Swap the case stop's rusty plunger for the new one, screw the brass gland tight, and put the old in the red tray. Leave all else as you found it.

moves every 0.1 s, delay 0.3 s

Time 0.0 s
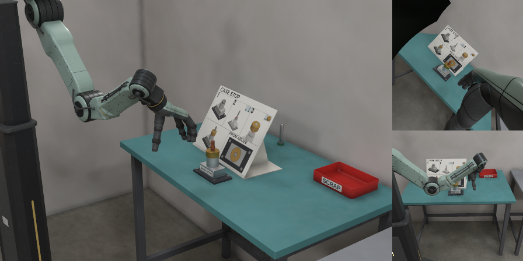C521 R476664652500600500572500569115t519487648i527625649m505626650r484626645e405643684

hold
B500500498
B500500493
B500500485
B500500477
R499500499 B500500470
B500500464
B500500457
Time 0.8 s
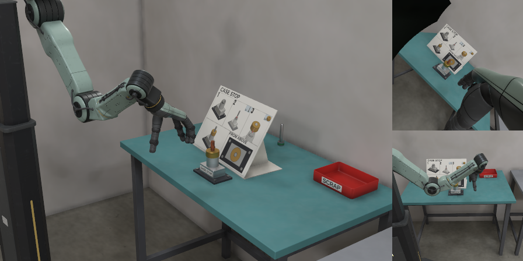C521 R474664648500600500574500567115t519487648i527625649m505626650r484626645e404643683

B500500452
B500500447
R499500499 B500500443
B500500439
B500500436
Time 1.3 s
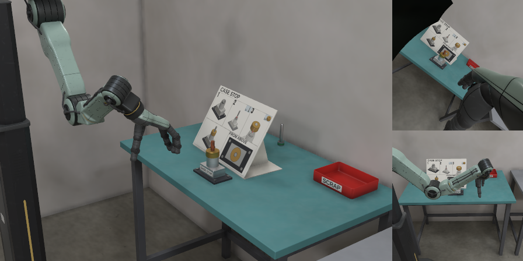C521 R463664631500600500583500556115t519487648i527625649m505626650r484626645e398643674

R500499500 B500500435
B500500434
B500500433
B500500433
B500500435
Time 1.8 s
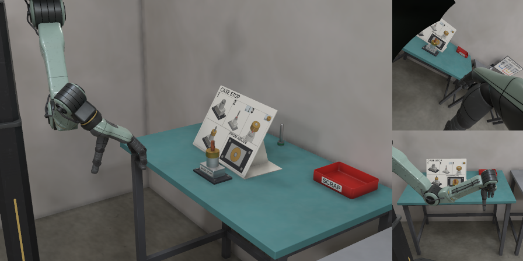C521 R435664603500600500594500533115t519487648i527625649m505626650r484626645e385643663

B500500438
B500500441
B500500444
B500500449
B500500454
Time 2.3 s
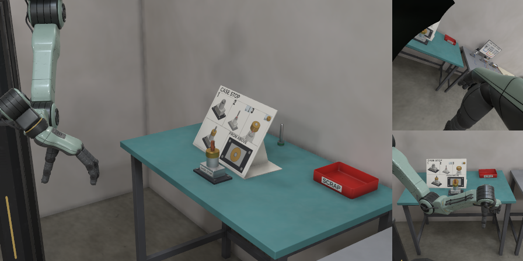C521 R406664585500600500599500511115t519487648i527625649m505626650r484626645e370643654

R501500501 B500500460
B500500466
B500500473
B500500480
B500500488
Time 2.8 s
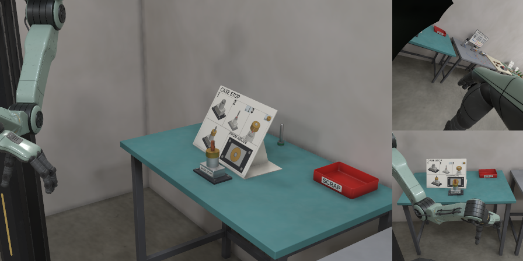C521 R380664576500600500600500492115t519487648i527625649m505626650r484626645e357643651

R501500500 B500500495
hold
hold
hold
hold
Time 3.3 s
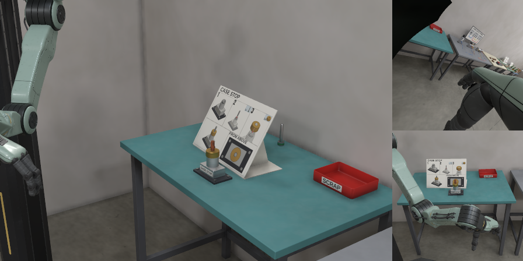C521 R370664574500600500599500485115t519487648i527625649m505626650r484626645e352643650

hold
Ri501500500r500492501
Ri502500500m501500500r500462497
Ri503500500m502500500r502428468
Rm503500500r502436444
Rr504466441
hold
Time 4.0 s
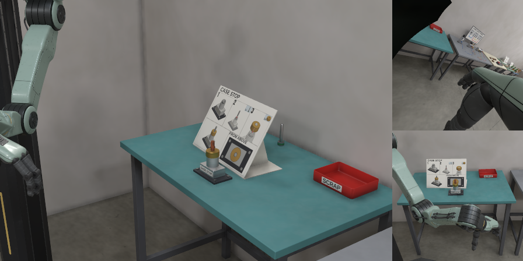C521 R371664574500600500599500485115t519487648i528625649m505626650r484612646e352643650

Rr500500489
Rr500500497
R503500502500501500500t500503501i500494501m500497500
R510500506500502499500t500506501i500491501m500493500
R520501511499503498500t500509501i500489500m500490500r500500499
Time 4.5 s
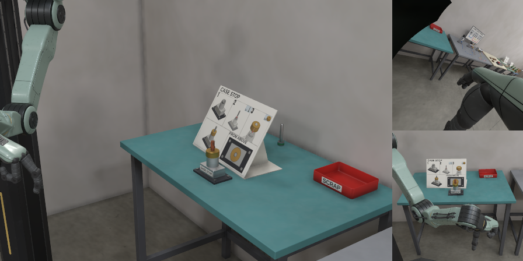C521 R371664574500600500599500485115t519487647i530625649m508626650r487548581e352643650

R530502516498505497500i500496500m500490500
R538502521498506496500t500505500i500496500m500495500
R543502524498507495500t500504500m500496500
R545503526498507495500i500498500m500499500
R544503527498507495500t500511501i500495500m500494500r500500497
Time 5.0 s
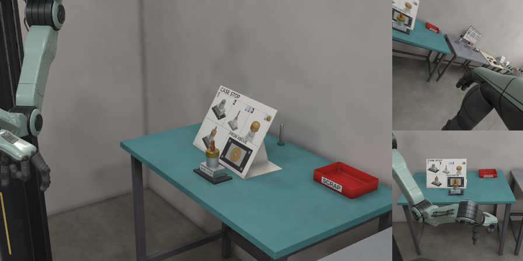C521 R377664577502600499598498481102t520495649i530614650m508617650r487549580e356648655

R544502528498508494500t500501500i501500500m500499500r500499500
R543502529498508494500r500500501
R543503530498507495500
R543503530498507495500i500501500
R542503531498507494500
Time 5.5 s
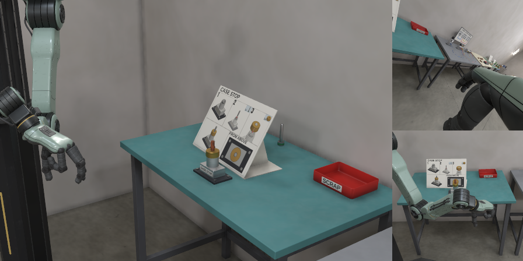C521 R403666592511599493593488466086t520504649i530609650m508610650r487548578e365659673

R541503532498507494500
R540503533498507495500
R539503534498507495500
R539503535498507494500
R538503535498507494500
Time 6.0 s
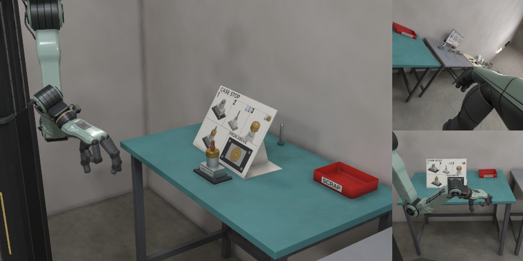C521 R427667609519597487586478454092t519500649i531612650m508611650r487548580e370666694

R537503536498507495500
R536503536498506496500
R536502536499504498500
R536502536501502500500
R536503537
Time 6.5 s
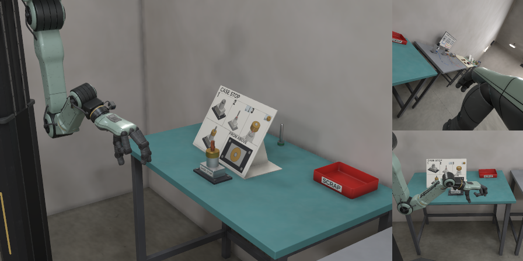C521 R447668626524595481577469444092t519500649i531612650m508611650r487548580e367669712

R535503539502500501500
R534502540502500501500
R533502540502500501500
R532503541502501501500
R531502542502501501500
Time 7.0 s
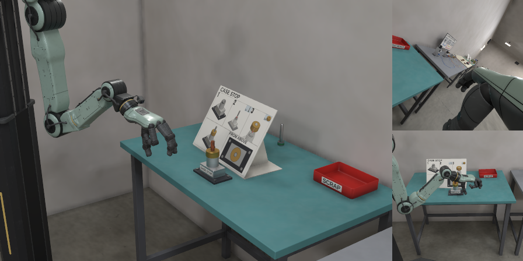C521 R469670649523595480573469439092t519500649i531612650m508611650r487548580e368669715

R531502542502500502500
R530502543502500502500
R528503544502500502500
R527503544502500501500
R527502545502500501500
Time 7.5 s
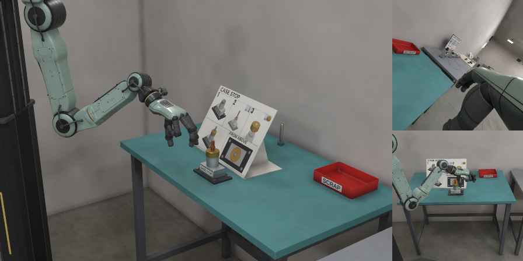C521 R486671672520596482573473437092t519500649i531612650m508611650r487548580e378668714

R526502545502500502500
R525503546502501502500
R524503546502501502500
R522505544503500502500
R519510539504501503500
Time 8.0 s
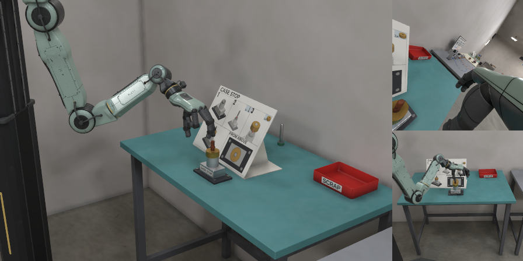C521 R500673694518597484573476436092t519500649i531612650m508611650r487548580e391665718

R516515530506502505500
R511517518508504507500
R507516509509504508500
R503512503507503507500
R501507500505502504500
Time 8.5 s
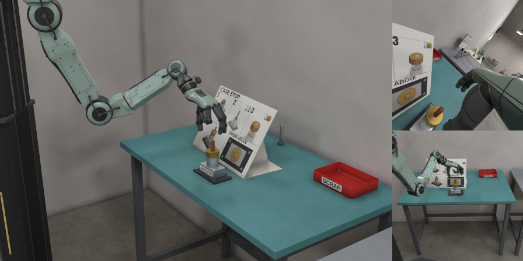C521 R512677718512599488572484433092t519500649i531612650m508611650r487548580e405660726

R500503499
hold
hold
R500500500
hold
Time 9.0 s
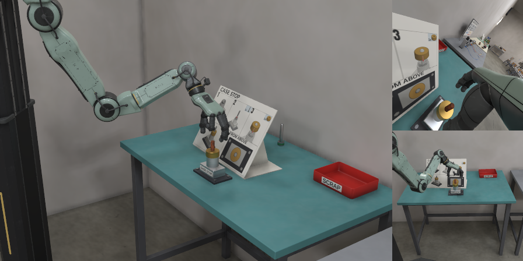C521 R514684722500600500569500428092t519500649i531612650m508611650r487548580e411657726

Rt500501500m500499500
R500506499t500504500i500497500m500495500
R500513499t500505500i500496500
R500521499i500496500m500495500
R499526498t500504500i500496500m500495500
R499528499t500504500i500496500m500495500
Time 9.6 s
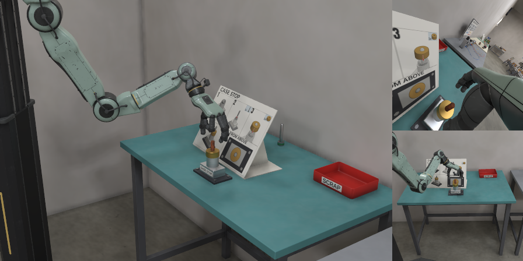C521 R514685722500600500569500428090t520502649i531611650m508610650r487548580e410657726

R500526500t500504500i500496500m500495500
R500520500t500504500i500496500m500495500
R499514500t500504500i500496500m500495500
R499507500t500504500i500496500m500495500
Rt500504500i500496500m500495500
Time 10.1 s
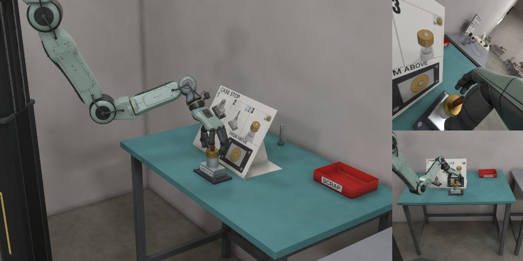C521 R514699721500600500569500428075t520509649i531604650m508601650r487548580e407659725

Rt500504500i500495500m500495500
Rt500504500i500495500m500495500
Rt500504500i500495500m500495500
Rt500504500i500495500m500495500
Rt500504500i500495500m500495500
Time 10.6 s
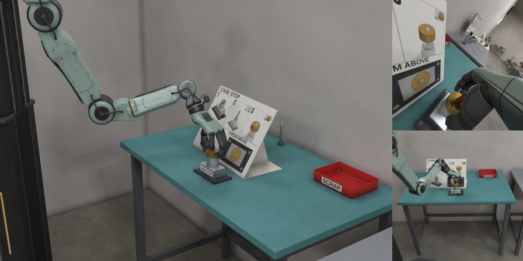C521 R514702721500600500569500428062t520514649i531597650m508593650r487548580e406659725

Rt500504500i500494500m501500500
Rt500504500i500494500m500501500
Rt500505500i500494500
Rt500502500i500498500m500498500
Rt501513498i499492498m500492498r500500497
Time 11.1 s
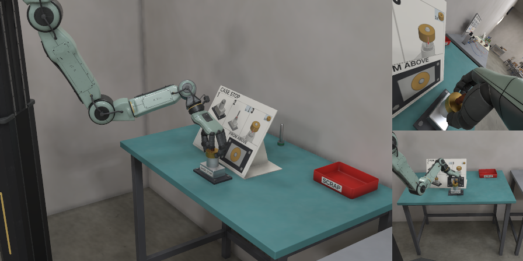C521 R514702721500600500569500428051t520520649i531590650m508589650r487548580e406659725

Rt502524495i498487497m500487496r500500496
Rt502530492i498484496m499485495
Rr500500496
Rt503531492i498482496m499484495
Rr500500497
R500500499r500501497
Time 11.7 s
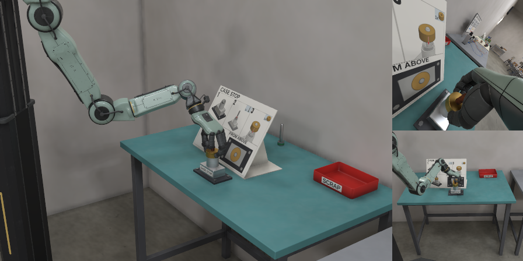C521 R514702721500600500569500428045t519524648i531587650m508588650r487549576e406659725

R500500499500498500500
R500499499500492500500i498483496r500501497
R500500500500484500500
R500500500500475500500m501486496r500501497
R500500500500469500500
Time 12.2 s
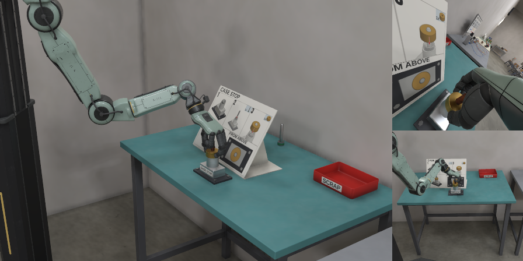C521 R514702721500600500571500430044t520523649i531586650m507587650r487550571e406659725

R501500501500467500500t496531492r500501498
R500500502500468499500
R500500501500468499500
R500500500500468500500
R501500499501469500500
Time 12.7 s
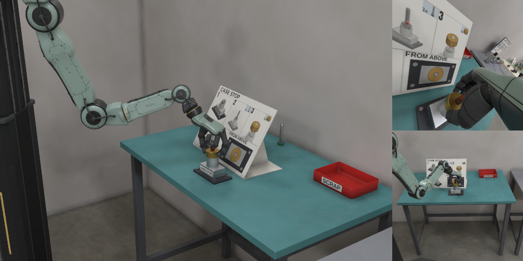C521 R514702721499600500595501468044t524523649i532586650m507586650r487551568e400662720

R501500499501469500500
R501500499500468500500
R501500499500467500500
R501500499501466500500
R501500498501465501500
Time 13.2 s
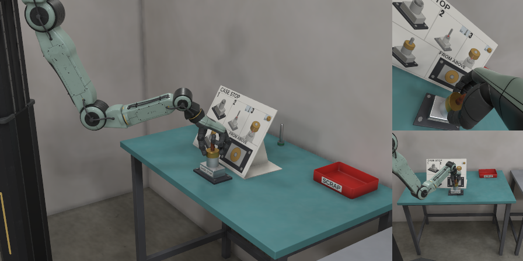C521 R514702721500600500594500534044t519523649i532585650m508587650r487551567e402661715

R501500498500468501500
R502500499500473500500
R501500499500483500500
R501500499500493501500
hold
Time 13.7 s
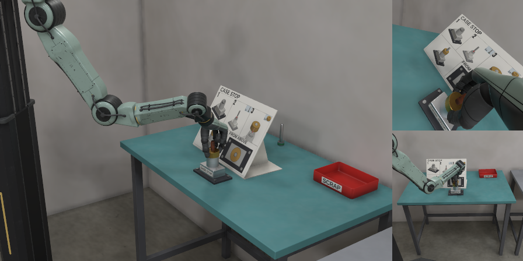C521 R514702721501600500557500582044t520523649i532585650m508587650r487551567e415655708

hold
R500500500500500500500
hold
hold
hold
R500500500
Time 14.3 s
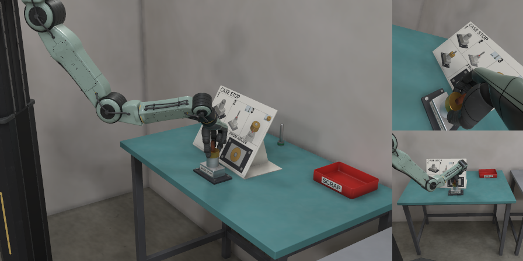C521 R513702721501600500547500588044t520523649i532585650m508587650r487551567e419652707

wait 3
Rt501528493i497486497m500487496r500501500
Rt500513498i498494499m500494499
Rt500499500i500501500m500500501r500499500
Rm500501500r500499500
hold
Rt500500499i500501500m500501499
Rt500499500i500502500m500502500
Rt500495500i500507500m500506500r500500502
Rt500494501i499508500m501507500r500499506
Rt500497500i499505500m501504500r500499506
Rt499500500i499501500r500499507
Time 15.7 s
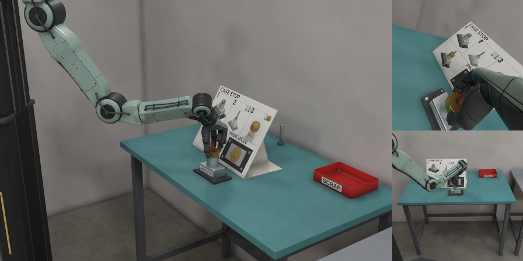C521 R513702721500600500547500588050t520520648i533588650m508590650r487551567e419652707

R511500502500502500500t500502500r500499506
R526500505500505500500i499500500r500499505
R530500510500507500500t500501500
R526499517500507500500t499506500
R516499523500506500500t501508500r500500501
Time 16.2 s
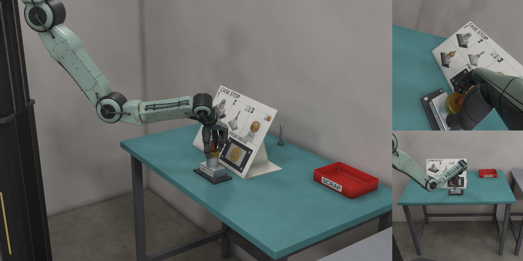C521 R514702721500600500548500588060t520516649i531595650m508595650r487549575e421651707

R506499525500507499500t504509500
R495500524500507499500t507508500
R485500520500507500500t509505500
R479501512500507500500t509499500
R476502502500508500500t507495501
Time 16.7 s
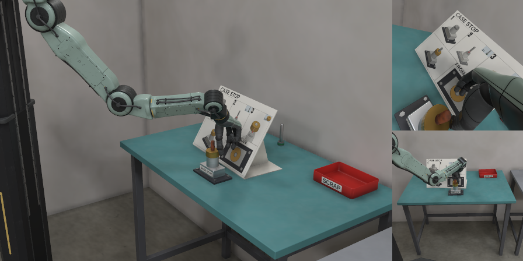C521 R527702730500600500559500581059t513517648i531595650m509595650r487549580e428646711

R477502492500507500500t505492501
R481502483501507500500t501490501
R489502476501507500500t498489501
R498501471500507500500t494490501
R509501473500506500500t492492500
